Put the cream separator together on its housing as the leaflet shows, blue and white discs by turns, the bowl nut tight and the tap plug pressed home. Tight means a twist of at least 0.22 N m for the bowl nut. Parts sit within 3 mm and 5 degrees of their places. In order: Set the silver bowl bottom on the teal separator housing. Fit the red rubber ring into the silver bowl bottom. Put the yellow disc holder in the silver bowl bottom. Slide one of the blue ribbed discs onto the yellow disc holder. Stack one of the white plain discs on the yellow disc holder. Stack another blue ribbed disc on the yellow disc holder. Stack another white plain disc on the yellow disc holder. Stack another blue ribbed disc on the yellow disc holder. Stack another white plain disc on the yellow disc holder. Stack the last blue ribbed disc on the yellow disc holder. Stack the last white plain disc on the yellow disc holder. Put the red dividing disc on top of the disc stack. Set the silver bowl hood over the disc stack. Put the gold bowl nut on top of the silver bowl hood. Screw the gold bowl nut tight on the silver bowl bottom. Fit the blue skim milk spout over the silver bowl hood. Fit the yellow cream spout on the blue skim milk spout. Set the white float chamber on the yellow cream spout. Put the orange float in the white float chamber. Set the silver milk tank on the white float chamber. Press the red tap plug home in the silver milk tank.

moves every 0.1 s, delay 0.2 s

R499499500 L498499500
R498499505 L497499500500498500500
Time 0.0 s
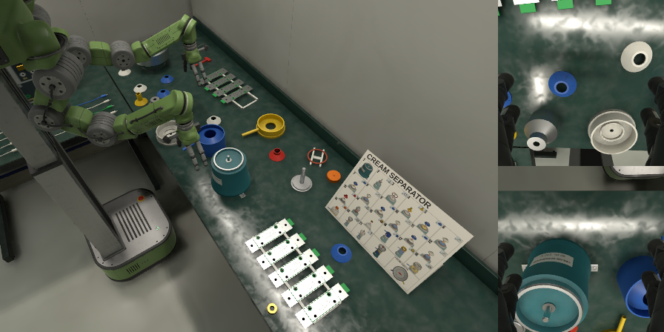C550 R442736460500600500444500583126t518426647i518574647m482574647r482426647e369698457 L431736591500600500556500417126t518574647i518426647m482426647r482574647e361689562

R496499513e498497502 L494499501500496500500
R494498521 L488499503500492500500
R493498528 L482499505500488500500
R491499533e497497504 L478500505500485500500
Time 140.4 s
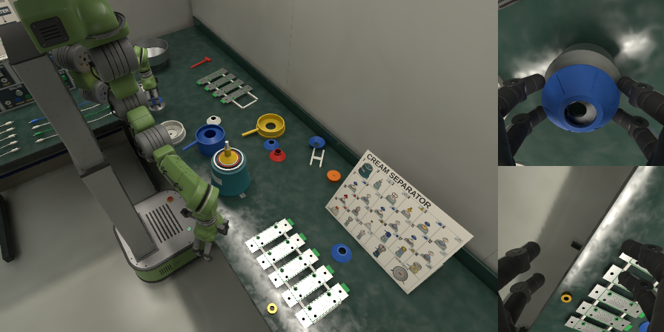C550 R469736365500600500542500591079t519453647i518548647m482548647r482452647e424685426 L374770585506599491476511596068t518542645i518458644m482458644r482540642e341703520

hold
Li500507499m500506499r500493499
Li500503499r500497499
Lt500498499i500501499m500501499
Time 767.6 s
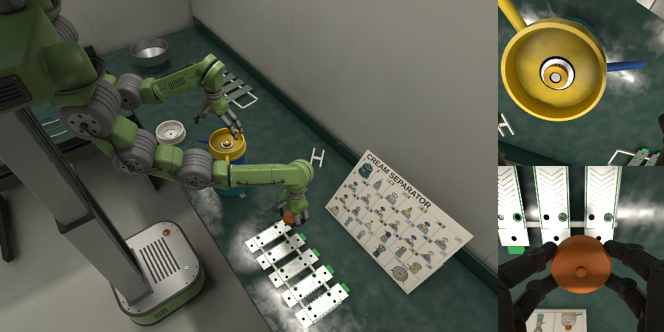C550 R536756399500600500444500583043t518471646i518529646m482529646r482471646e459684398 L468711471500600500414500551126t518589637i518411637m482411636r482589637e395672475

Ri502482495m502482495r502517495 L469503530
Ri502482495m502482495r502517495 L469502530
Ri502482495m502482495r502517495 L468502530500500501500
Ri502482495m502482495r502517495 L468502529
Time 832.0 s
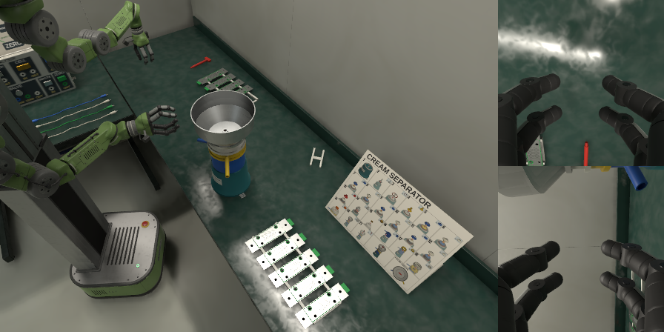C550 R423719493594501533499600500040t519472647i518528646m482528646r482472647e328705405 L359738634500600500434500575040t519528646i518472647m482472647r482528647e339672560

B502502500
B507507500
B515514500
B523522500
B531529500
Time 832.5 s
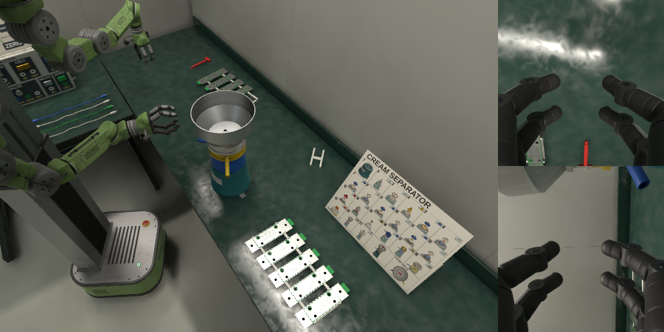C550 R424718494594500533499600501040t519472647i518528646m482528646r482472647e329705406 L360737635500600500434500575040t519528646i518472647m482472647r482528647e340673561

B538535500
B543541500
B547544500
B550547500
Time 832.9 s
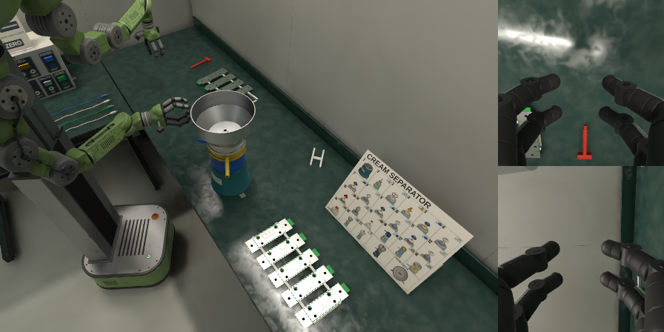C550 R437719508594501533499600500040t519472647i518528646m482528646r482472647e341705418 L373738649500600500434500575040t519528646i518472647m482472647r482528647e351672573

B551548500
B550548500
B549547500
B547544500
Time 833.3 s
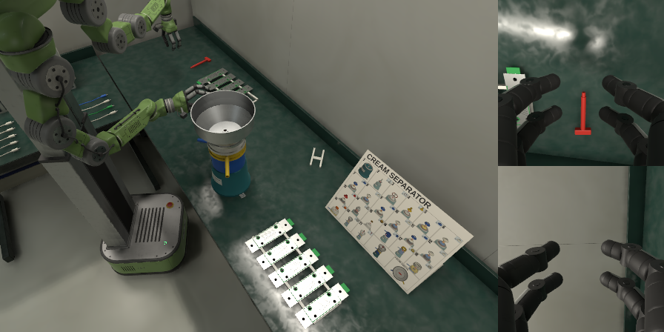C550 R457719529594501533499600500040t519472647i518528646m482528646r482472647e360705438 L393738670500600500434500575040t519528646i518472647m482472647r482528647e370672593

L498498498 B543540500
B537535500
B531529500
B524522500
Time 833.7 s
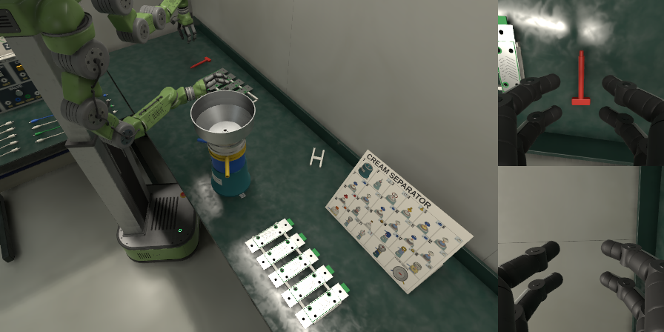C550 R475719548594501533499600500040t519472647i518528646m482528646r482472647e378705457 L412738689500600500434500575040t519528646i518472647m482472647r482528647e389673612

B516515500
hold
hold
hold
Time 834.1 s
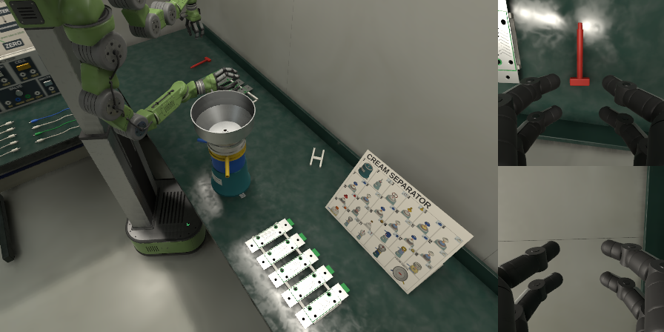C550 R484719556594501533499600500040t519472647i518528646m482528646r482472647e388705467 L420738698500600500434500575040t519528646i518472647m482472647r482528647e398673622

hold
hold
hold
hold
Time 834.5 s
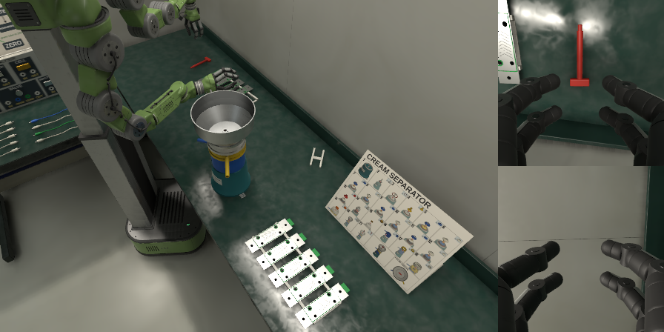C550 R482718555594500533499600500040t519472647i518528646m482528646r482472647e388705467 L419737697500600500434500575040t519528646i518472647m482472647r482528647e399673622

hold
hold
hold
R498500498 L498499498
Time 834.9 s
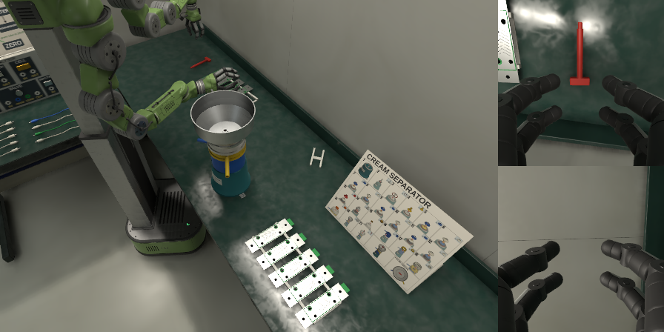C550 R483719556594501533499600500040t519472647i518528646m482528646r482472647e389705468 L420738698500600500434500575040t519528646i518472647m482472647r482528647e399672623

R499505499e501506501 L499505499e500505502
R500512500e501513501 L500512500e500512502
R500519500e501520501 L500520499e500519501
R500525500e501522501 L500524499e500523501
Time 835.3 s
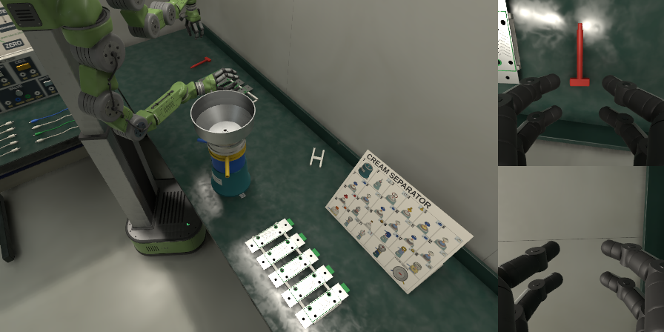C550 R483720556594501533499600500040t519472647i518528646m482528646r482472647e389705468 L419739697500600500434500575040t519528646i518472647m482472647r482528647e399673623

R499527499e501523501 L499526498e500525501
R499525498e500523501 L499524499e500524501
R499523498e500523500 L498522499e500523501
R499522498e500523500 L499520499e500522501
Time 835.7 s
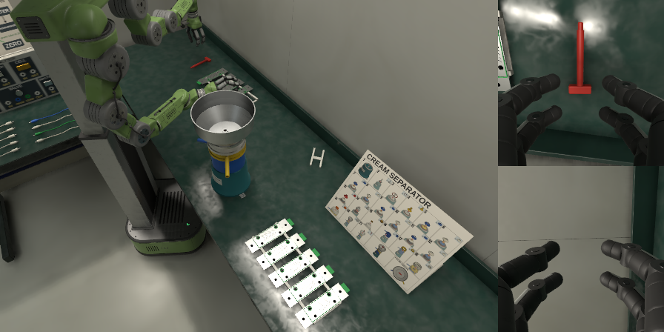C550 R483731556594501533499600500040t519472647i518528646m482528646r482472647e389714468 L420750697500600500434500575040t519528646i518472647m482472647r482528647e399682623

R499521499e500523500 L499521499e500522501
R499522499e500523501 L499522499e500522501
R499522499e500523501 L499522499e500523501
R499521499e500523501 L499520499e500522501
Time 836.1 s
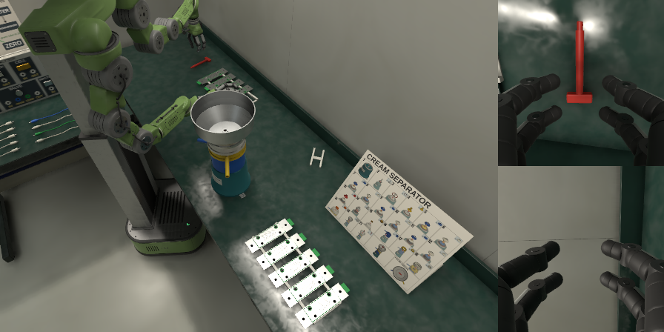C550 R483740556594501533499600500040t519472647i518528646m482528646r482472647e389724468 L420759697500600500434500575040t519528646i518472647m482472647r482528647e399692623

R499518499e500522500 L499516499e500521501
R499511499e500517500 L499511499e500516501
R499504499
hold
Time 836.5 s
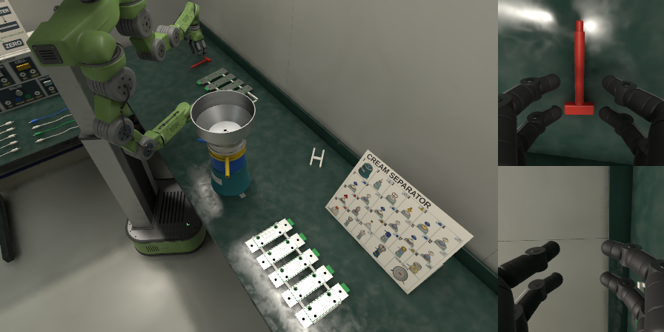C550 R483749556594501533499600500040t519472647i518528646m482528646r482472647e389733468 L419768697500600500434500575040t519528646i518472647m482472647r482528647e399701623

hold
hold
hold
L500505499t500496500i500504500m500504500r500496500
L501511499t500497499i500505499m500504499r500495499
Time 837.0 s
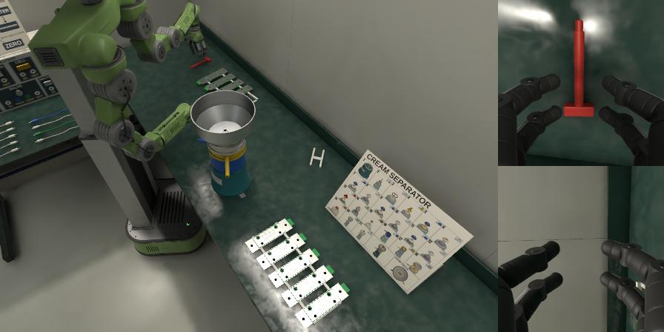C550 R483749556594501533499600500040t519472647i518528646m482528646r482472647e389735468 L419768697500600500434500575040t519528646i518472647m482472647r482528647e399703623

L502514499500499500500t500493498i500510497m500510497r500489497
L502515500t500499500i500501500m500501500r500499500
L502515500t500497500i500505499m500505499r500495499
L501513500t500502501i500497501m500497501r500504501
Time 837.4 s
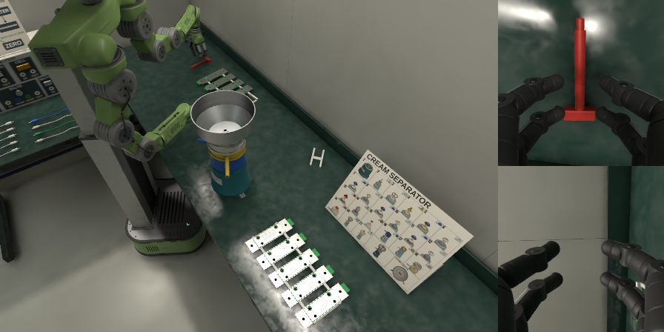C550 R483749556594501533499600500040t519472647i518528646m482528646r482472647e389735468 L420772697500600500433500574031t519524646i518477646m482477645r482522646e399704623

L500511499500499500500i500498501m500498501r500503501
L500509499
L500508499
L499508500
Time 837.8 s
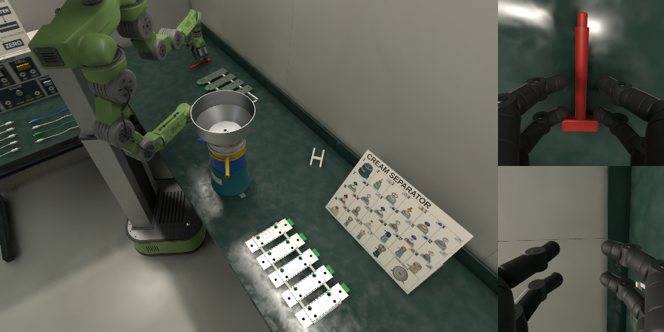C550 R483749556594501533499600500040t519472647i518528646m482528646r482472647e389735468 L421778698499600499433500574030t519523646i518477646m482478646r482522646e400706624

L499508499
L500507499
L500504499
hold
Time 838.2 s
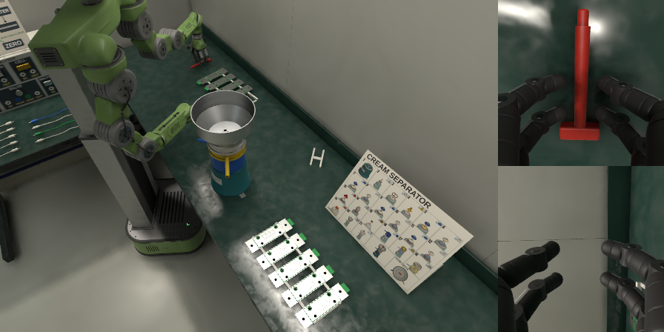C550 R483749556594501533499600500040t519472647i518528646m482528646r482472647e389735468 L421782698499600499432500574032t519524646i518476646m482477646r482524647e400706625

hold
hold
Lt500496500i500505500m500504500r500495500
hold
Lt500496500i500505500m500504500r500495500
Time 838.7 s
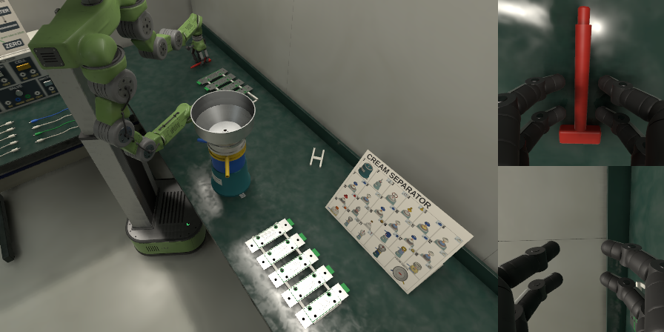C550 R483749556594501533499600500040t519472647i518528646m482528646r482472647e389735468 L421783698499600499432500574032t519524646i518476646m482477646r482524647e400707625

Lt500496500i500505500m500504500r500495500
Lt500496500i500505500m500504500r500495500
Lt500496500i500505500m500504500r500495500
Lt500496500i500505500m500504500r500495500
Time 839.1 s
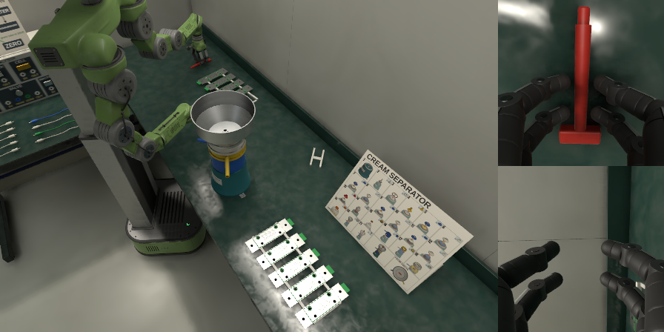C550 R483749556594501533499600500040t519472647i518528646m482528646r482472647e389735468 L421783698499600499432500574021t519519646i518482647m482481646r482518647e400707625

Lt500496500i500505500m500504500r500495500
Lt500496500i500505500m500504500r500494500
Lt500501500i500501499m500501500r500498499
Lt500497498i500507496m500506497r500492496
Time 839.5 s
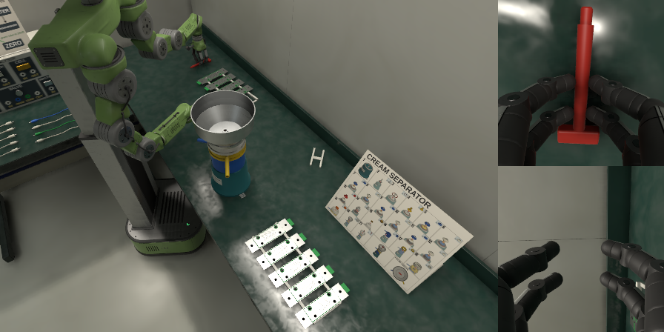C550 R483749556594501533499600500040t519472647i518528646m482528646r482472647e389735468 L421783698499600499432500574011t519514646i518487647m482486646r482513647e400707625

Lt500492497i500514494m500513495r500487494
Lt500488495i500516493m500516493r500483492
L499499499
Lt500490496
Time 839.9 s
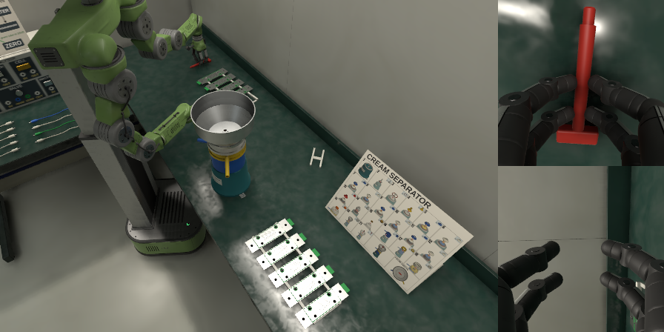C550 R483749556594501533499600500040t519472647i518528646m482528646r482472647e389735468 L421783698499600499432500574008t519513646i518489646m482487646r482511646e400707625

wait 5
L499495499
L499491499
L499488499
L499488499
L499488499
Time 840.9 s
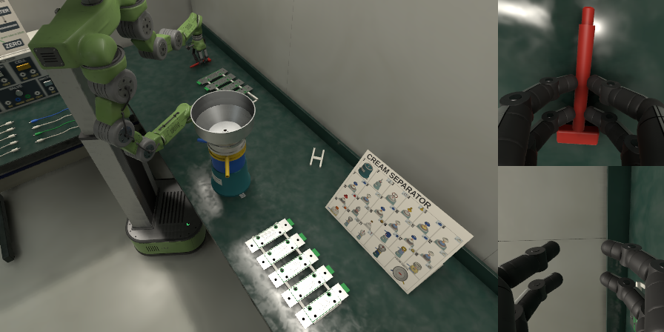C550 R483749556594501533499600500040t519472647i518528646m482528646r482472647e389735468 L421782698499600499432500574007t519513646i518489646m482487646r482511646e400706625

L499490499
L499494499
hold
hold
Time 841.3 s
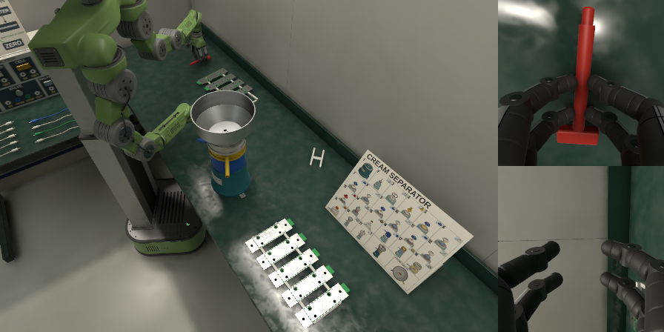C550 R483749556594501533499600500040t519472647i518528646m482528646r482472647e389735468 L421778698499600500432500574007t519513646i518489646m482487646r482511646e400706624

hold
L499498499
L500495498
L501491497501501500500
L502487496
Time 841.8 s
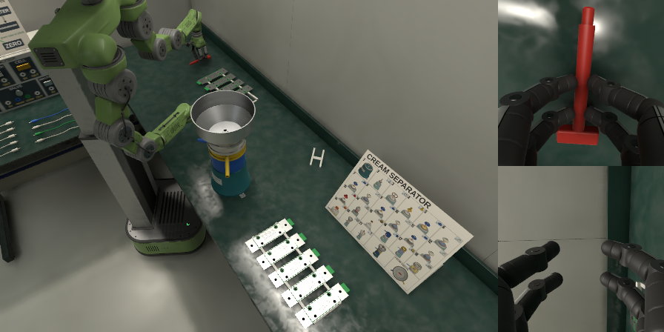C550 R483749556594501533499600500040t519472647i518528646m482528646r482472647e389735468 L421777698499600499432500574007t519513646i518489646m482487646r482511646e400705625

L502485495500502499500
L501485495
L501485495500502500500
L502486495
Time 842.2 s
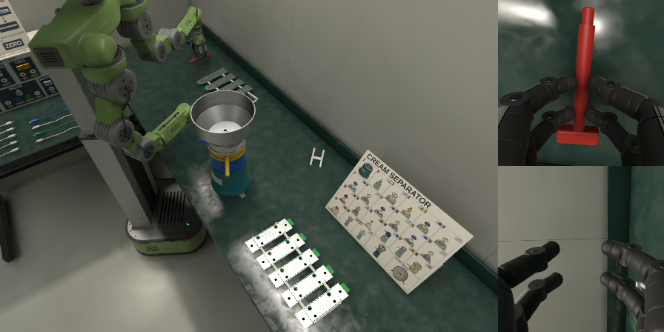C550 R483749556594501533499600500040t519472647i518528646m482528646r482472647e389735468 L422772697500600500434500575007t519513646i518489646m482487646r482511646e400705623

L503486495500502500500
L503488494
L503488493500502500500
L504489492500503500500
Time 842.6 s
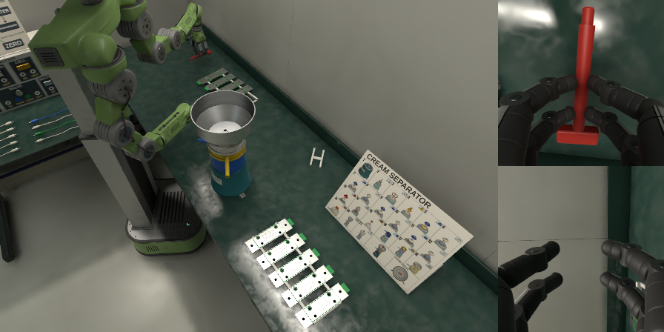C550 R483749556594501533499600500040t519472647i518528646m482528646r482472647e389735468 L423767695500600500436500577007t519512646i518489646m482487646r482511646e400704621

L504490492500504500500
L506491491500508500500
L509491487499512500500
L512491483500515500500
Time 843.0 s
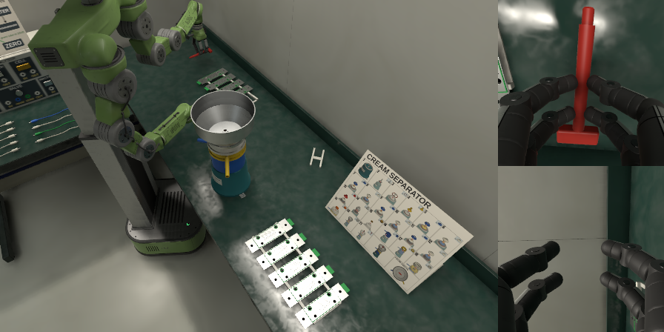C550 R483749556594501533499600500040t519472647i518528646m482528646r482472647e389735468 L425763692500600501439499580007t519512646i518489646m482487646r482511646e401704619

L514491479500517500500
L516492477500518500500
L517493476499519500500e504496485
Re500500501 L516494475499519500500
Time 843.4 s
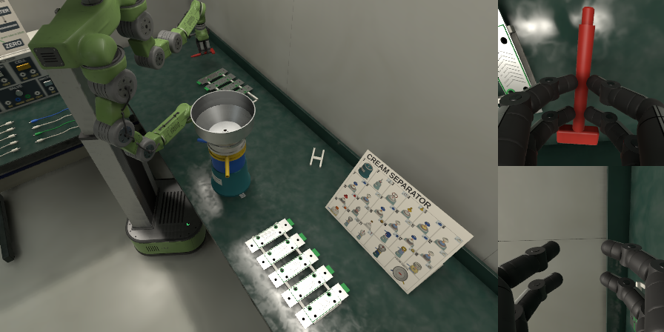C550 R483749556594501533499600500040t519472647i518528646m482528646r482472647e389735468 L431760685500600501459499591007t519512646i518489646m482487646r482511646e402704614

L515494475500519500500
L515494474500518500500
L517491476500518500500
L517492476499519500500
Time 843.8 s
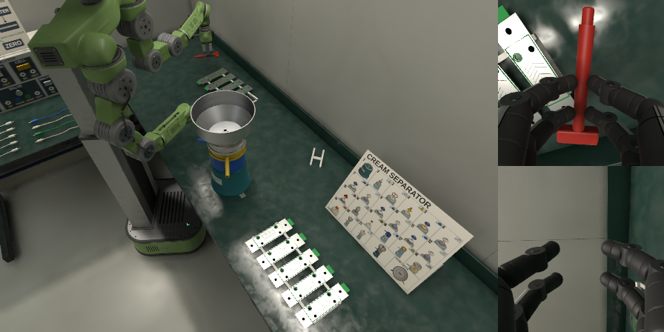C550 R483749556594501533499600500040t519472647i518528646m482528646r482472647e389735468 L438758675500600501485499599007t519512646i518489646m482487646r482511646e403703607

L516493475499519500500
L516493475500519500500i500514494m500516493
L517494474500519500500e502494486
Re500500500 L517494474499518500500
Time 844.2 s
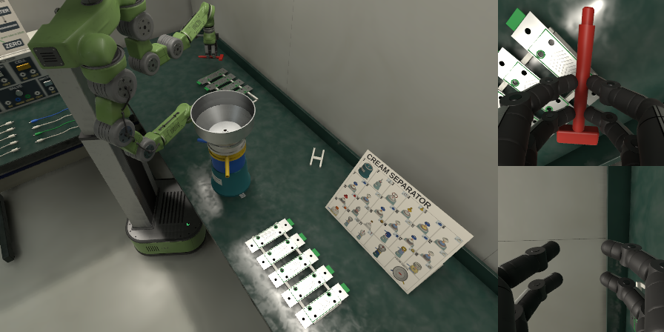C550 R483749556594501533499600500040t519472647i518528646m482528646r482472647e389735468 L445755665500600501512499599007t519512646i518489646m482487646r482511646e405703601

L516494475499518500500
L516495475500519500500
L517493476500519499500e503502490
L516495476499518500500
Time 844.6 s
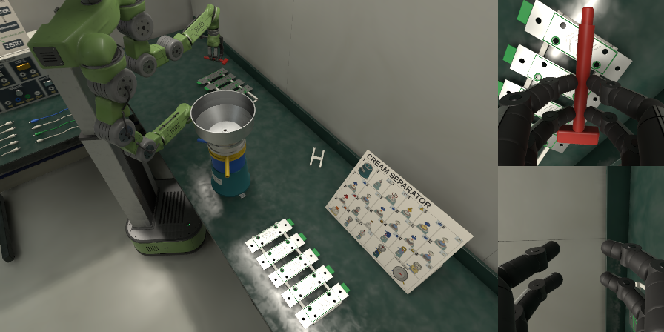C550 R483750556594501533499600500040t519472647i518528646m482528646r482472647e389735468 L453752655500600501538499593007t519512646i518489646m482487646r482511646e406701595

L516496476499518500500e504505492
Re500497501 L516495475500518500500
L516496475500519500500e503502491
L516495475500519499500e505504492
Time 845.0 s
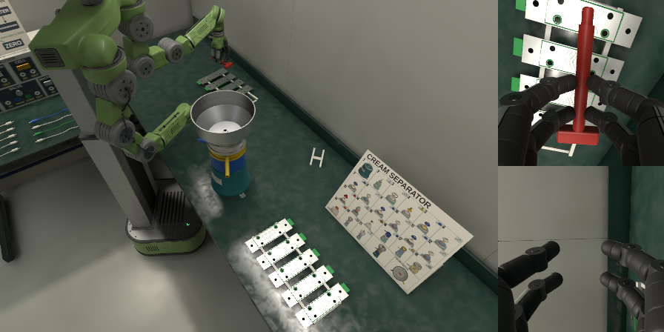C550 R483749556594501533499600500040t519472647i518528646m482528646r482472647e389736468 L460751646500600501561500579007t519512646i518489646m482487646r482511646e407702591

Re500500500 L516498474499518500500
L517496475500518500500
L517496475500518500500
L516497475500518500500
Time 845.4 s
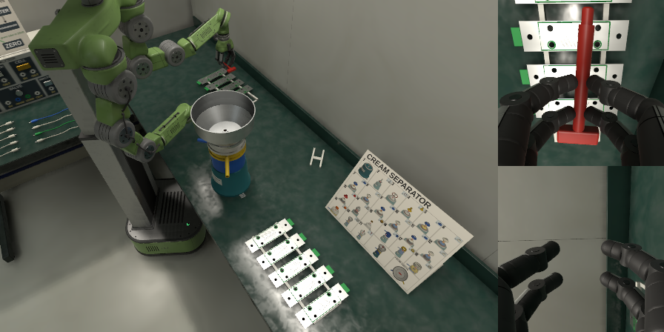C550 R483749556594501533499600500040t519472647i518528646m482528646r482472647e389736468 L467749635500600500580500560007t519512646i518489646m482487646r482511646e408703588

L516495475500518499500e507504494
Re500500500 L516496474500519499500
L517497474499519500500e508503494
L517496475499518500500
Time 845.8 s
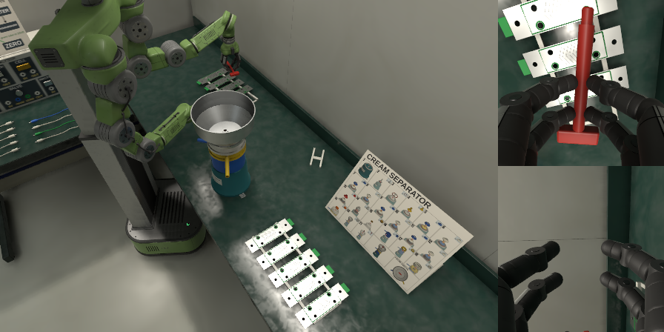C550 R483750556594501533499600500040t519472647i518528646m482528646r482472647e389736468 L474749626500600501593499537007t519512646i518489646m482487646r482511646e411702584

L516498475500518500500
L516496474500518499500
L515496474500518499500
L515496474500518500500
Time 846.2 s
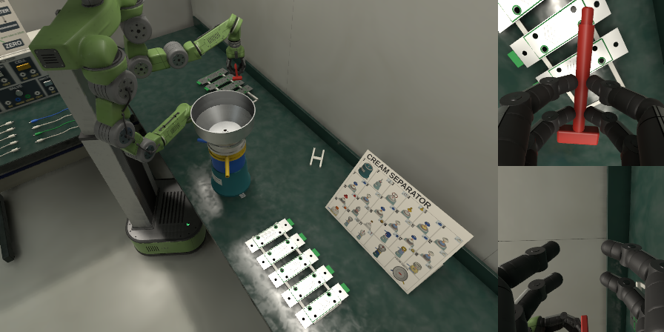C550 R483749556594501533499600500040t519472647i518528646m482528646r482472647e389736468 L482748615500600501599500511007t519512646i518489646m482488646r482511646e414702582

L515497474500518500500
L514498474500518500500
L513498475500517499500
L512499476500517499500
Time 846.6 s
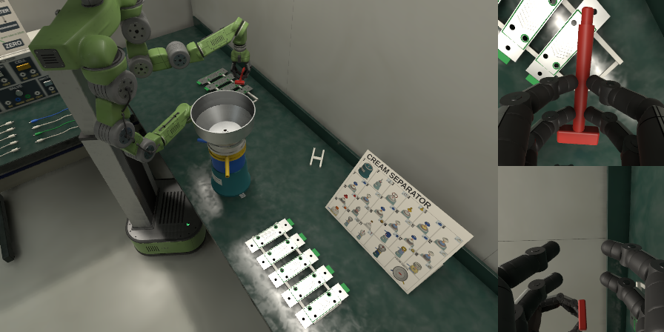C550 R483749556594501533499600500040t519472647i518528646m482528646r482472647e389736468 L488747605500600501599500485007t519512646i518489646m482488646r482511646e417700579

L511498477500517499500
L510498477501517499500
L510499476501517499500
L511499476500517499500
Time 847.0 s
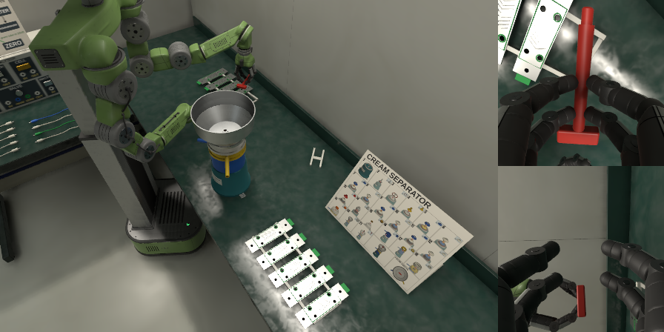C550 R483749556594501533499600500040t519472647i518528646m482528646r482472647e389736468 L494746595501600501592500461007t519512646i518489646m482488646r482511646e420699576

L511499476500517499500
L510499476500516499500
L509499477501516499500
L508499477501517499500
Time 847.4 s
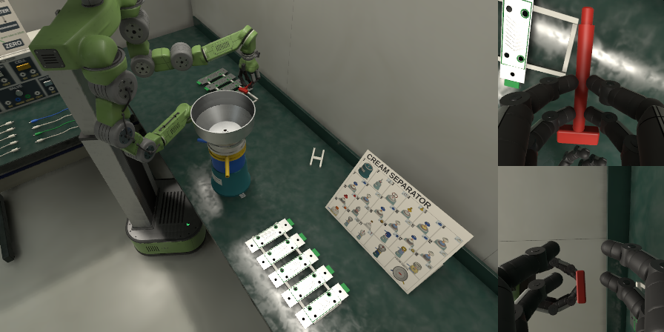C550 R483749556594501533499600500040t519472647i518528646m482528646r482472647e389736468 L499747586502600502580499440007t519512646i518490646m482488646r482511646e423699573

L508499476501517500500
L508499476500517500500t500490495i500513495m500516492
L509499477500517499500
L509500478500516499500
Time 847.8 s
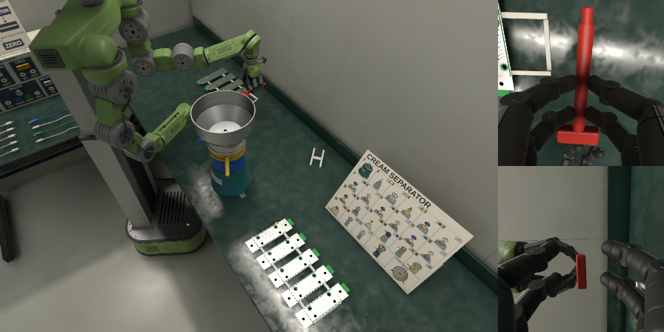C550 R483749556594501533499600500040t519472647i518528646m482528646r482472647e389736468 L503746576503600503563500422006t519512646i518490646m482488646r482511646e425698570

L509498478501515499500
L508497482501513499500
L505499487500509500500
L503499492500505500500
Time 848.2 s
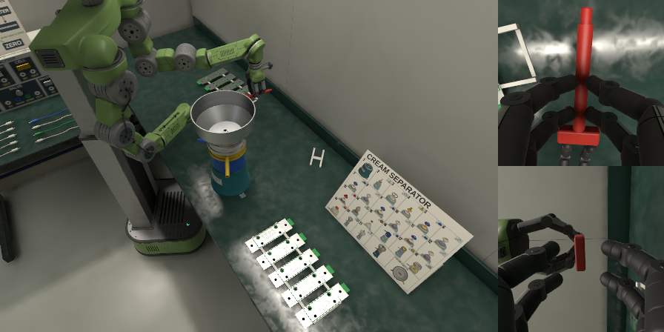C550 R483749556594501533499600500040t519472647i518528646m482528646r482472647e389736468 L507746567504600503544501410006t519511645i518489646m482488646r482511646e428696566

hold
hold
L498499500499500499500
hold
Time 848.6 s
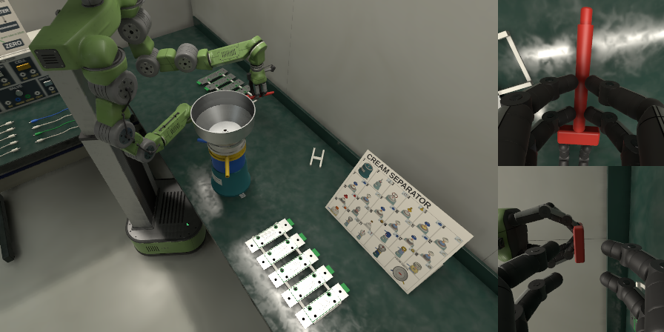C550 R483749556594501533499600500040t519472647i518528646m482528646r482472647e389736468 L509746564504600503538501407006t519511645i518489646m482488646r482511646e430695565

L499499500500500500500
R502499500t500501500i500499500m500499500r500502500
R506499501t500506499i500492499m500492499r500509498
R510499502500499500500t500502500i500498500m500498500r500503500 Lt500492497i500514494
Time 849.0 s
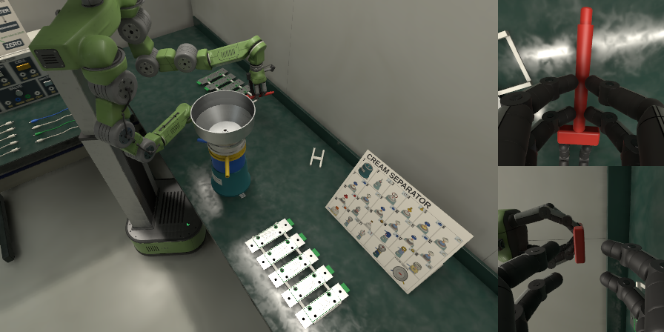C550 R483749556594501533499600500040t519472647i518528646m482528646r482472647e389736468 L508746565504600502538500407006t519511645i518489646m482488646r482511646e430696565

R511498502t500504499i500494499m500494499r500506499
R511498501500499500500t500499501i500501501m500501501r500498501
R510498501t500499500
R510499501500499500500
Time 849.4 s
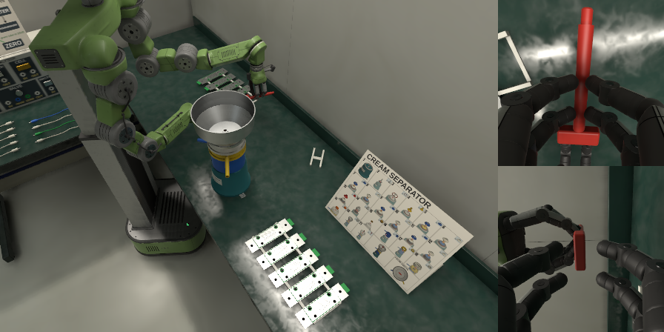C550 R488749557594501534499600500031t519476646i518523646m482523646r482478646e390736470 L508746565504600502538500407006t519511645i518490646m482488646r482511646e430696565

R509500503i500501500
R508500503
R507499503
R507499503
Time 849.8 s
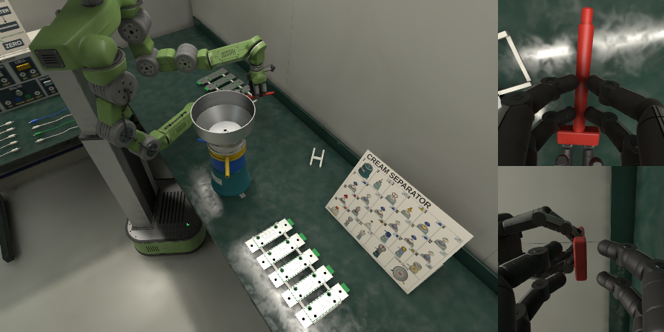C550 R492749558594501535499600500034t519475646i518524647m482524647r482476647e391736472 L508746565504600502538500407005t519511645i518490646m482488646r482511646e430696565

R507499503
R505499502
R502499500
hold
